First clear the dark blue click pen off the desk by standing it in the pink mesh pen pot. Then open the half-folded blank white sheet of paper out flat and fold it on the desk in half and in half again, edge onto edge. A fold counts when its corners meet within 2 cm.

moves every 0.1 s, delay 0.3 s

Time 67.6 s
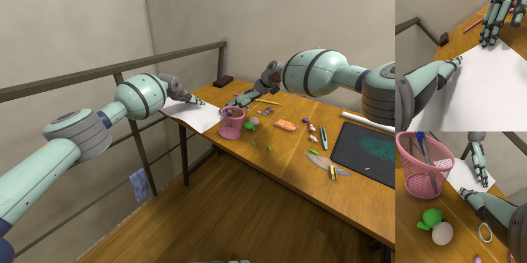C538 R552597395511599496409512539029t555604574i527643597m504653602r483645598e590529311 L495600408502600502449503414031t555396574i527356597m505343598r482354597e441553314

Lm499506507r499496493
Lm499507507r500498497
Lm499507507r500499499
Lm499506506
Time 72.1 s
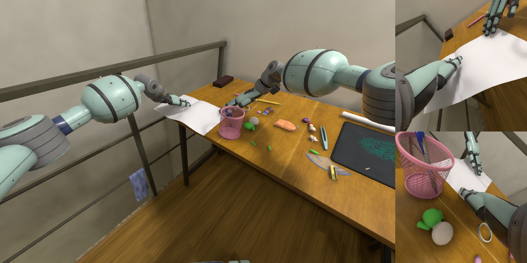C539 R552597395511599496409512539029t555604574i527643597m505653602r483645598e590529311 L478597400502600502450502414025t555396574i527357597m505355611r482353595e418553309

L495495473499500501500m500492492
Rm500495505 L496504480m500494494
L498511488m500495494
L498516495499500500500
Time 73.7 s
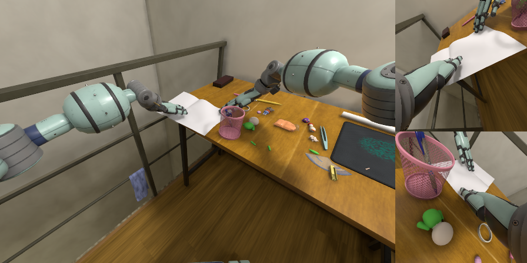C539 R552597395511599496409512539029t555604574i527643597m504653602r483645598e590529311 L475600388501600501450501413031t555396574i527356597m504344599r482353595e407555304

L492475506496492496500m500498497e510489506
L488477510495489494500m500497496e511490506
L485478513494487493500m500498498e513490507
L484479513493486492500
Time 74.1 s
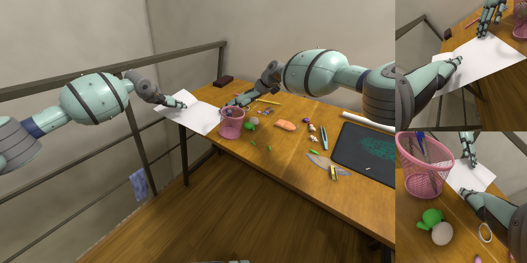C539 R552597395511599496409512539029t555604574i527643597m504653602r483645598e590529311 L474591389502600498453499412028t555396574i527357597m504349605r482353595e408550305

Rm500496505 L486481512494487493500
L490486508496490494500
L494492504498493496500
L496497501499497499500
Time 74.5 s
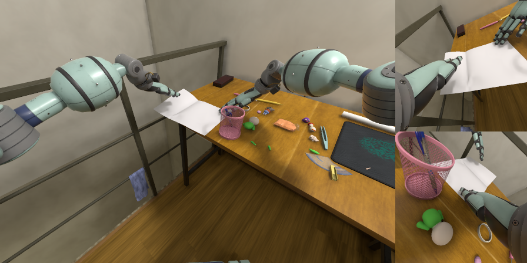C539 R552596395511599496409512539029t555604574i527643597m504653602r483645598e590528311 L469582394514599490470494405029t555396574i527357597m504347602r482353595e409545306

hold
hold
Rm499496504
Rm499497504
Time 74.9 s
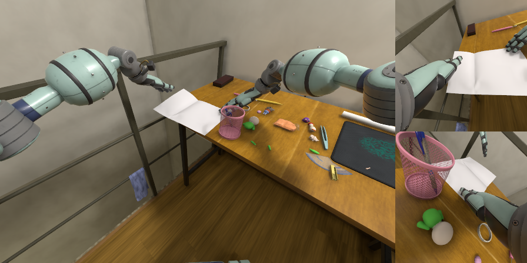C539 R552596395511599496409512539029t555604574i527643597m504653602r483645598e590528311 L466579396519597488477493403029t555396574i527357597m504347602r482353595e410544307

Rm499496504
Rm500497504 L500500499
Rm500494506
Rm500497503
Rm500496504
Rm500496504
Rm500495505
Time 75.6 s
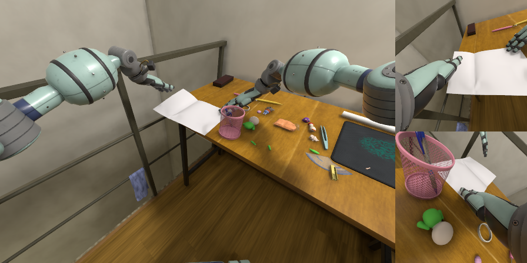C539 R552596395511599496409512539029t555604574i527643597m504654602r483645598e590529311 L466579396519598488477493403029t555396574i527357597m504347602r482353595e410544307

hold
Rm500495506 Lt511508504i498505505m500508508r500501501
Lt523533520i494516515m499547524r501525519
Rm500494506 Lt515562538i491528522m500592508r504576520
Rm500494506 Lt480585545i491529520m502596469r507600484
Rm500494506 Lt442587531m503560450r506577454
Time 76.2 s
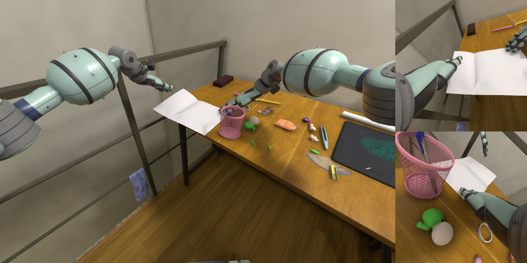C539 R552596395511599496409512539030t555604574i527643597m504654601r483645598e590529311 L466579396519598488477493403029t561400577i525359600m504352607r483354597e410544307

Rm500494507 Li498512506m502519463
Lt470529499r501505480
Lt489511497i500503501m500500496r500501493
Lt494499500i500502501r500499495
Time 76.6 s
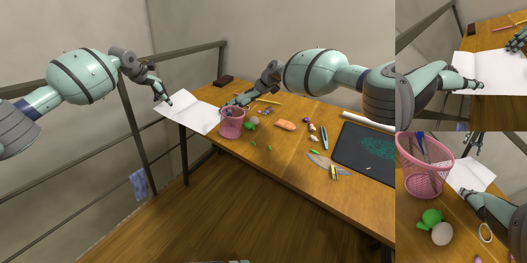C539 R552596395511599496409512539029t555604574i527643597m504654601r483645598e590529311 L466579396519598488477493403056t538494626i516390622m506456582r490459581e410544307

L500500498500498498500t495493501i500503501
R501503496 L498500497500495497500t497489501i499506501
R501505496 L495501495499490495500t499488500i499509501
L494502494499487492500t500490500i500510500
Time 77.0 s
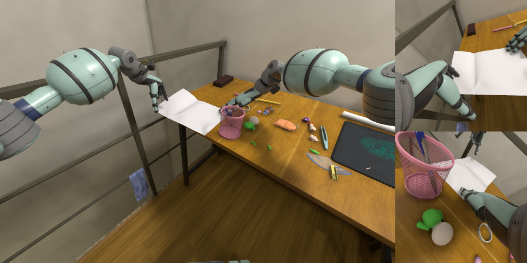C539 R552596395511599496409512539029t555604574i527643597m504654602r483645598e590528311 L466579396519597488477493403069t517510624i516397625m506456574r490460567e410545306

R502506497 L493503494499485491500t500490500i500510500
R501506497 L493503494499485491500t500494500i500510500
L493503494499484491500t500495500i500510500
L493503494499484491500t500496500i500504500
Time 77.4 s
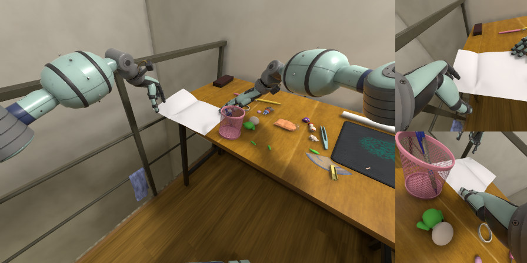C539 R552596395511599496409511539029t555604574i527643597m504654602r483645598e590529311 L465580395529595491492493401049t515496625i515408626m506456574r490460567e404547304

Rm499493507 L493503494499484490500i500504500
L493504493499484490500t500501500i500500499
L493503493499484491500t500496500i500507500r500500499e494506495
L494503493499484491500t500501500i500501500
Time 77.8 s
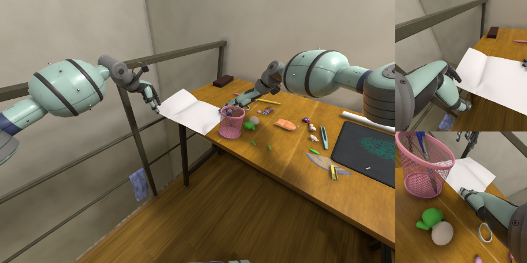C538 R552597395510599497408511539029t555604574i527643597m505654602r483645598e591529311 L462580393543590498513491401037t515489625i515418626m506456574r490460567e398551300

L494502494500484491500t500499500i500502500
L494504493499484491500t500499500i500498500
L493504493499484491500t500499500
L493504494499484491500
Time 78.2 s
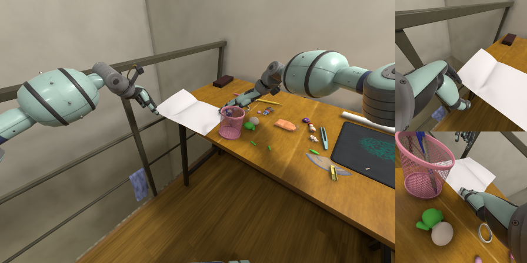C539 R552597395510599497408511539029t555604574i527643597m504653602r483645598e591529311 L460582391554584508534486407034t515488625i515421625m506456574r490460566e393553296

L494504494499485490500
L494503493499485490500
L494503493499484491500
L495503493499484491500
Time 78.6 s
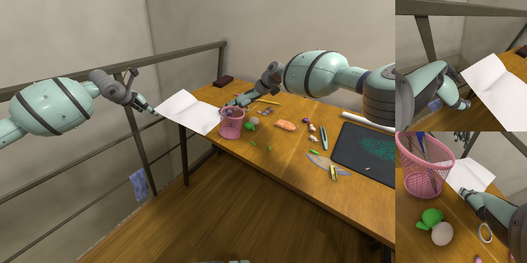C538 R552597395510599497408511539029t555604574i527643597m504653602r483645598e591529311 L457583389562576520553479418034t515487625i515420625m506456574r490460566e389557292

L495504493499484491500e501507499
L494504494499484490500e501507499
L496505496499486489500e502510499
L498506499500488488500e504512500
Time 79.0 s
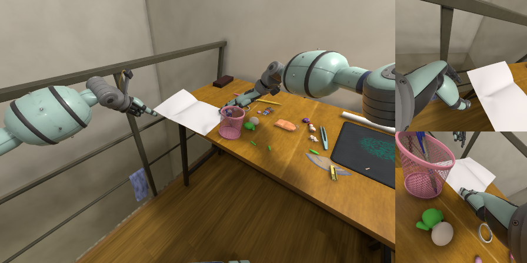C539 R552597395510599497408511539029t555604574i527643597m505653602r483645598e591529311 L455584387566568534566470431034t515487625i515420625m506456574r490460566e387560289

Rm499493508 L499507503501490486500
L500509506502491485500
L501510507502492484500
L502509508502492483500
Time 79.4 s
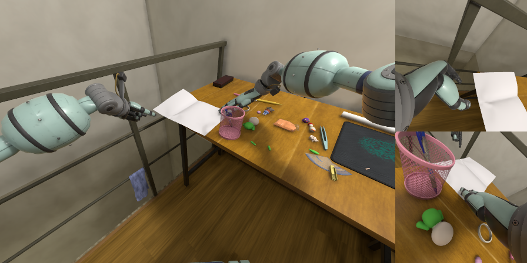C538 R552597395510599497408511539029t555604574i527643597m504653602r483645598e591529311 L454586387568557546573458445034t515487625i515420625m506456574r490460566e386563287

L502509508502492483500
L502509507502492484500
L502510507502492484500
L502509507502492484500e510515502
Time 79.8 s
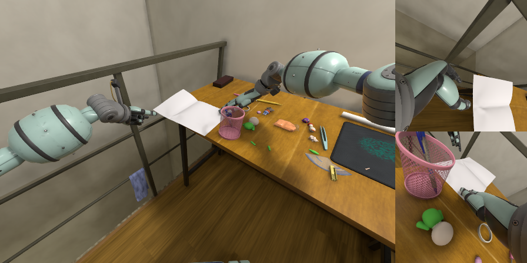C538 R552597395510599497408510539029t555604574i527643597m504653602r483645598e591529311 L454589391573539556567442453034t515487625i515420625m506456574r490460566e387570285

L503508508502493487500
L505505510501495490500
Rm499494507 L508503511501498494500
L508502511500499498500
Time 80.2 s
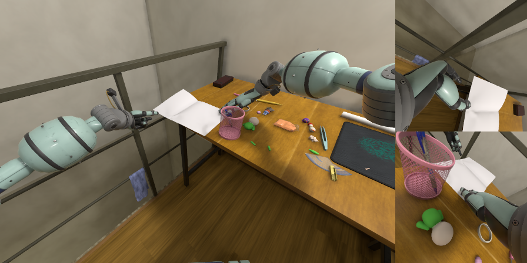C538 R552597395510599497408510539029t555604574i527643597m504653602r483645598e591529311 L455592394573520565557429458034t515487625i515420625m506456574r490460566e389576284

Rm499494506 L509500512
Rm499491508 L509499512
Rm499492508 L509500512
Rm499493507 L508499510
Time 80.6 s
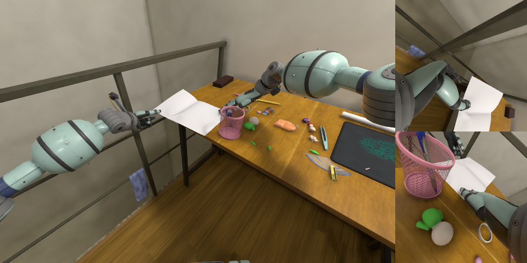C538 R552597395510599497408510539029t555604574i527643597m504654602r483645598e591529311 L458593399572515568553426459034t515487625i515420625m506456574r490460566e393578287

L507499508
L505500505
R502505496
hold
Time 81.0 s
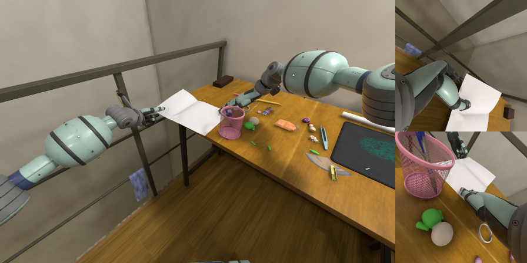C539 R552597395510599497408511539029t555604574i527643597m504654601r483645598e591529311 L461593404572515567553426459034t515487625i515420625m506456574r490460566e398578291

Rm500493508
hold
Rm500492508 Lt500499500i500502500
L500499500t500495500i500505500
L499498500i500505500
Rm500492509 L500496500t500495500i500505500
Rm500491509 L499495500t500495500i500505500
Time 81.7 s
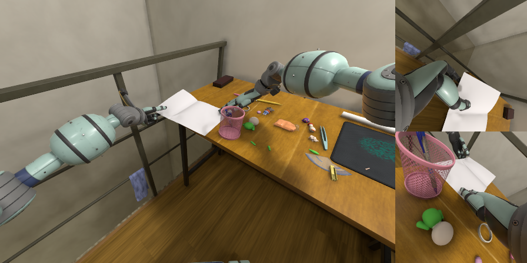C539 R552597395510599497408511539029t555604574i527643597m504654601r483645598e591529311 L462593405572515568553426459033t515487625i515421625m506456574r490460566e399578292

Rm500492509 L499494500i500505500
L499494501t500496500i500505500
Rm500491509 L499493501t500495500i500505500
L499493501t500495500i500506500
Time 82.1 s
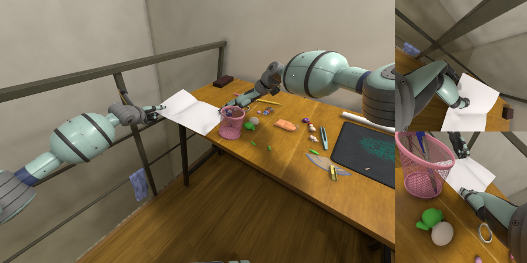C539 R552597395510599497408511539029t555604574i527643597m504654601r483645598e591529311 L462592406572515568553426459024t515480625i515427626m506456574r490460566e398577292

L499494500t500495500i500506500
L499493500t500495500i500506500
Rm500491510 L500492500t499494500i500506500
L500491500501500500500t499495500i500506500e504494506
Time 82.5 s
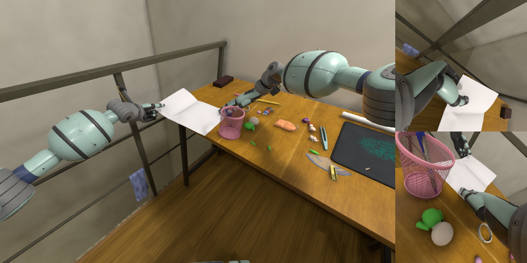C539 R552597395510599497408511539029t555604574i527643597m504654601r483645598e591529311 L461589406572515568553426459015t516475625i515434626m506456574r490460566e399576293

L500491500t500495500i501506500
L499491500501500501500t500494500i501506500
Rm499492509 L500491499t500494500i501506500
L501491499t500494499i501506499
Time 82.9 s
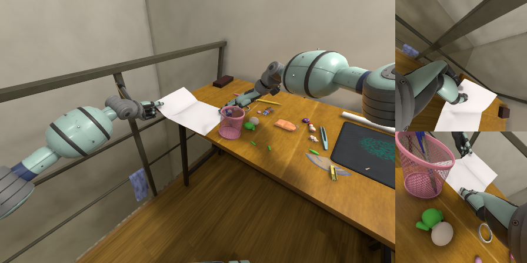C538 R552597395510599497408510539029t555604574i527643597m505654602r483645598e591529311 L461586407572514568553426459006t515469625i516441626m506456574r490460566e398574293

Rm499493508 L501491499500500501500t500494500i501507499
L501492499t500495500i501506499
Rm499492508 L502492499501500501500t500495500
L502493498501500501500t500492499
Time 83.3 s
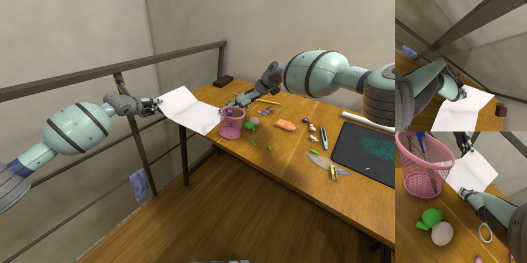C538 R552597395510599497408510539029t555604574i527643597m504654602r483645598e591529311 L461582407572515568554427458000t515462625i517448626m506456574r490460566e398572294

L502493498501500502500t500494498i500504499
Rm500493507 L502492498501500502500t500493498i500505499m500500498r500500499
Rm500492507 L503492498501500501500r500500498
L502492498501500501500m500500497
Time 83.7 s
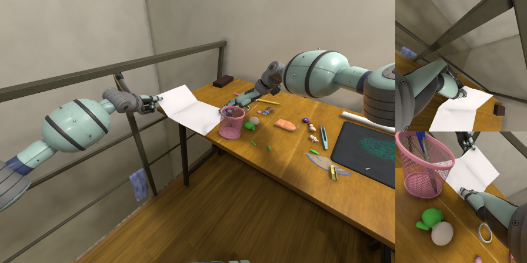C539 R552597395510599497408510539029t555604574i527643597m504654602r483645598e591529311 L461579406572515568555428458000t515461626i517448626m506456574r490460566e398571294

Rm500491508 L501494498501500501500r500500498
Rm500490509 L501496498
Rm500492508
Rm500493508
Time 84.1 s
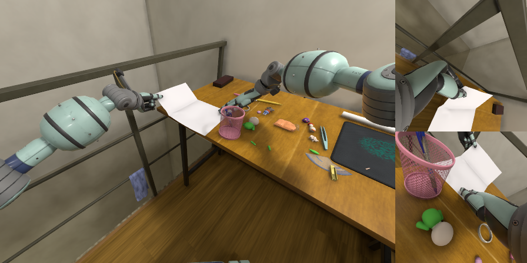C539 R552597395510599497408511539029t555604574i527643597m504654601r483645598e591529311 L462576406572516568557430456000t515461626i517448626m506456571r490460564e398570295

Rm500494507
Rm500493508
Rm500492509
Rm500490510
Rm500490511
Lm500500499
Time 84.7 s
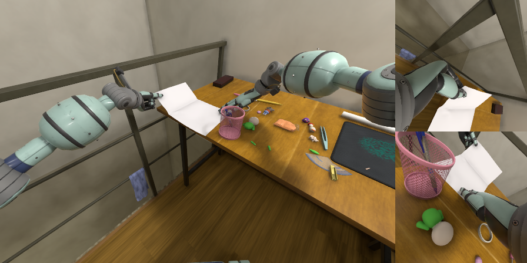C539 R552597395510599497408511539029t555604574i527643597m504654601r483645598e591529311 L462576406571516568557430456000t515461626i517448626m506456571r490460563e398570295

Rm500490511
hold
hold
hold
Rm500491509
hold
hold
hold
hold
hold
Rm499491509
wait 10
Rm500491508
hold
hold
Rm500491509
Rm500492509
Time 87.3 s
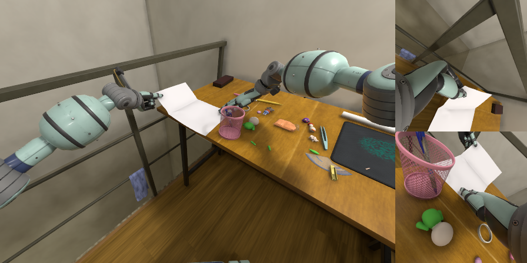C539 R552597395510599497408511539029t555604574i527643597m504653601r483645598e591529311 L462576406571516568557430456000t515461626i517448626m506456570r490460563e398570295

hold
Rm500491510
Rm500490510
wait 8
Rm500491510
hold
hold
Rm500491509
Rm500492508
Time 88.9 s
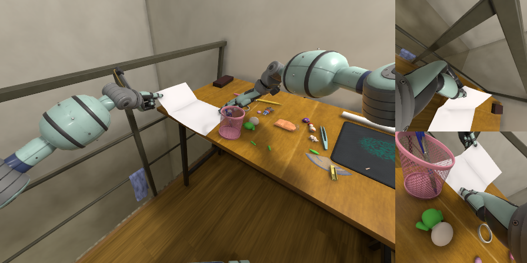C539 R552597395510599497408510539029t555604574i527643597m504654602r483645598e591529311 L462576406571516568557430456000t514462626i517448626m506456570r490460563e398570295

hold
Rm500491509
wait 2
L502498498502500502500
L504495497504500505500
L507492494506500509500
L510490493509500512500
L512489491510500514500
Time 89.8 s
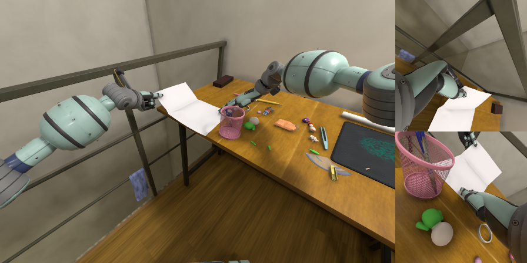C539 R552597395510599497408510539029t555604574i527643597m505653602r483645598e591529311 L463575405571516569559434454000t514462626i517448626m506456570r490460563e398570295

L512489491511500514500e512509504
L513489491511500515500e515515503
L513492490511500515500e516517503
L513492490511500515500e513513503
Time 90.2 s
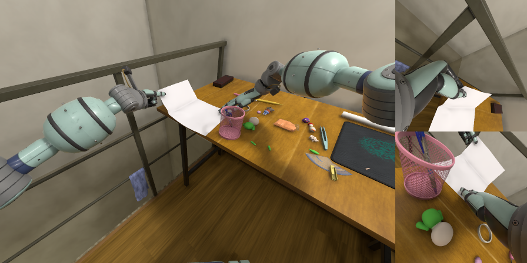C539 R552597395510599497408510539029t555604574i527643597m504653602r483645598e591529311 L467570402568519571570453446000t514462626i517449626m506456570r490460563e399571295

Rm499491508 L513493490511500514500e510507503
L514494490511500514500
L514494490511500515500
Rm500490510 L514495489511500515500
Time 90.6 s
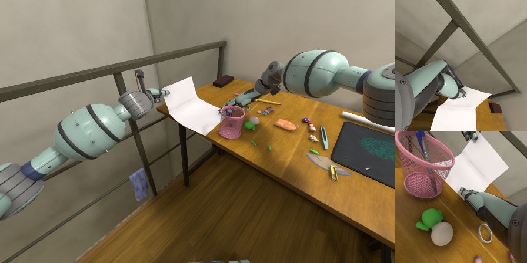C539 R552597395510599497408510539029t555604574i527643597m504653602r483645598e591529311 L472567398563522574577477441000t514462626i517449626m506456570r490460563e403576295

L514496489511500515500
L516499489511500514500
L516500488512500515500e509504503
L517500488511500515500e508503503
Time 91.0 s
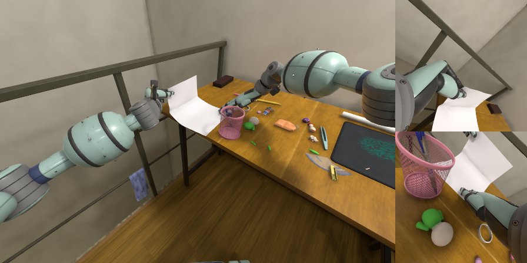C539 R552597395510599497408511539029t555604574i527643597m504653601r483645598e591529311 L477566394558523578579504439000t514462626i517449626m506456570r490460563e404578296

Rm500490511 L516499488511500515500e508503503
L516500488511501515500e508504503
Rm500490510 L516502488511501515500e508503503
L516503488511500514500
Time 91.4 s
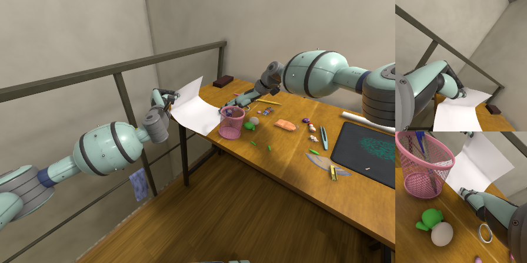C539 R552597395510599497408511539029t555604574i527643597m504653602r483645598e591529311 L484566390553521582576530443000t513462626i517449625m506456570r490460563e407579296

L516503488512500515500
L516506488511500515500
L516508488511500515500
Rm500491510 L516509488511500515500
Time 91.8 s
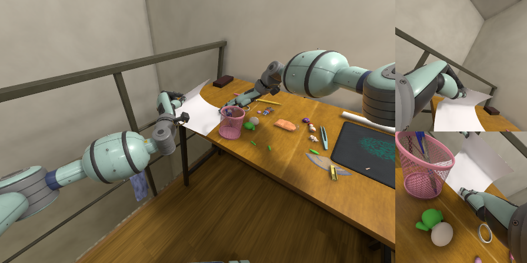C539 R552597395510599497408510539029t555604574i527643597m504653602r483645598e591529311 L490567385549519585566555449000t513462626i517449625m506456570r490460563e409580297

L516510488511501515500e508502503
L516509488511501515500e508500504
Rm500491509 L515510488511500514500e508501503
Rm500490510 L514510490510500513500
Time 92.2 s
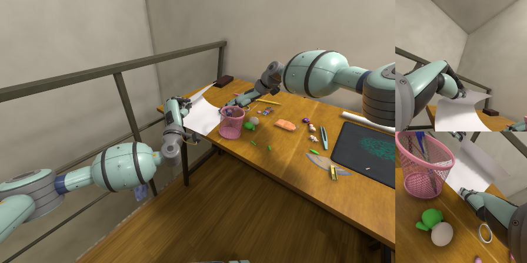C538 R552597395510599497408510539029t555604574i527643597m504653602r483645598e591529311 L496570380546515588552575460000t513462626i517449625m506456570r490460563e411582297

L513511490509501512500
Rm500492508 L512512491508501510500
L511513492507500509500
L510513492506500509500
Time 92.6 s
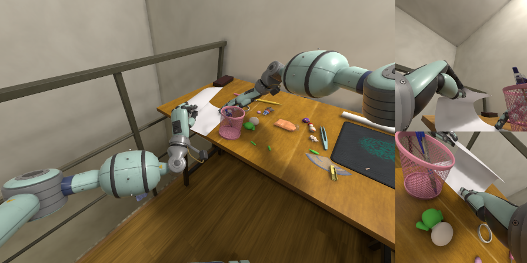C539 R552597395510599497408510539029t555604574i527643597m505653603r483645598e591529311 L502574376543510590536589472000t512462626i517449625m506456570r490460563e413583298

L510512492506500509500
L507509494505500507500
L505506496503500504500i501504499
hold
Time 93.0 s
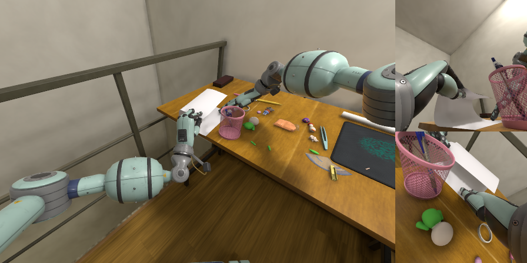C539 R552597395510599497408510539029t555604574i527643597m505654602r483645598e591529311 L506580373542507590524595481000t512462626i517449625m506456570r490460563e416584297

Rm499491508
hold
hold
Rm500490510
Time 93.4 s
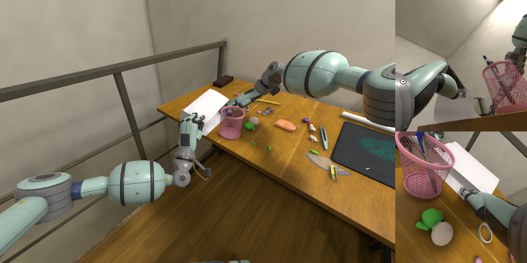C539 R552597395510599497408510539029t555604574i527643597m504653602r483645598e591529311 L507581372542506591521596484000t512462626i517449625m506456570r490460563e416585297

Rm500490510
hold
L501500499
L501502499
L502504498
Rm500490511 L502507497
L503508496
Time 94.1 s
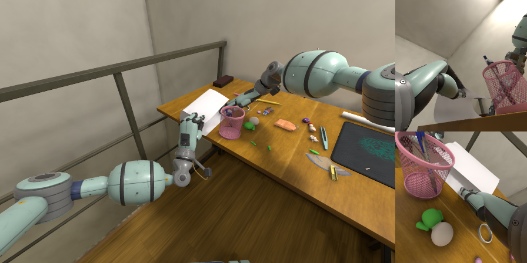C539 R552597395510599497408511539029t555604574i527643597m504653601r483645598e591529311 L508581372542506591521596484000t512462626i517449625m506456570r490460563e417585297

L503510496e507503501
Rm500491510 L503509496
L502508498499500499500
L501507499499500498500
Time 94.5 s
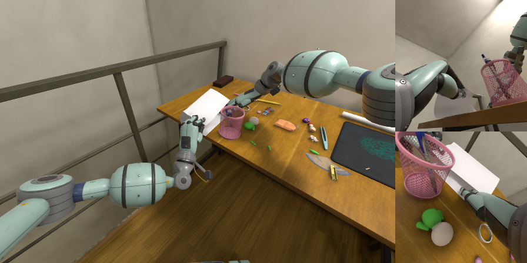C538 R552597395510599497408511539029t555604574i527643597m504653602r483645598e591529311 L508584371542506591521596484000t512462626i517449625m506456570r490460563e418587297

Rm500492508 L500505499499500498500
Rm500492509 L500502499499500499500
Rm500492508
hold
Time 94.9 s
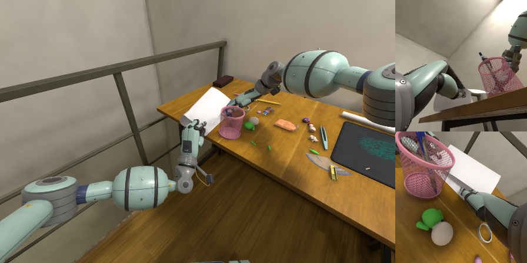C538 R552597395510599497408510539029t555604574i527643597m505653602r483645598e591529311 L509588370542506591523596483000t512462626i517449625m506456570r490460563e419588296

Rm499491508
hold
hold
Rm499493506 L500501500
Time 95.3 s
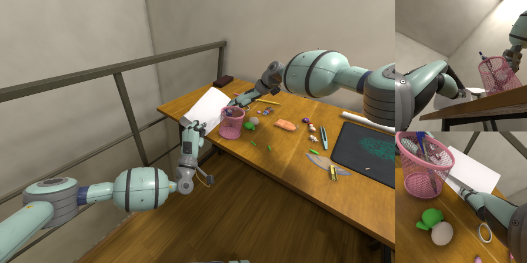C538 R552597395510600497408510539028t555604574i527643597m505652604r483645598e591529311 L509588370542507591523596482000t512462626i517449625m506456570r490460563e419588296

Rm499493505 L500503500
Rm499494504 L500504499
Rm500495503 L501505499
Rm500494504 L500505500
Rm500493506 L500505499
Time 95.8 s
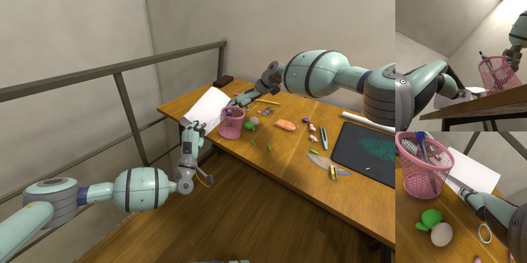C538 R552597395510599497408510539029t555604574i527643597m504653603r483645598e591529311 L509589370542507591523596482000t512462626i517449625m506456570r490460563e419589296

Rm500492507 L500504499
Rm500493507 L501504499
Rm500493508 L501504499
R500500497500500500500m500493508 L500499499
